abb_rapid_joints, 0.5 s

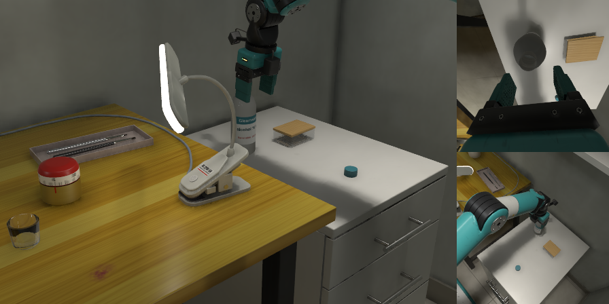R joints -3 62 65 0 44 0, 850 -72 162, 14 1 -99, 5 -100 0, 69. Torso joints 580. Camera -65 829 588, 68 -61 -41, -67 -75 0
MoveAbsJ [-2.7,62.5,65.2,0.1,44.4,-0.3], vmax, fine, tool0;
g_MoveTo 68.7;
Set_torso [580.0];

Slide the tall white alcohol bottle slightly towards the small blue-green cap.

MoveAbsJ [-2.6,63.6,63.4,0.1,45.1,-0.3], vmax, fine, tool0;
g_MoveTo 86.1;
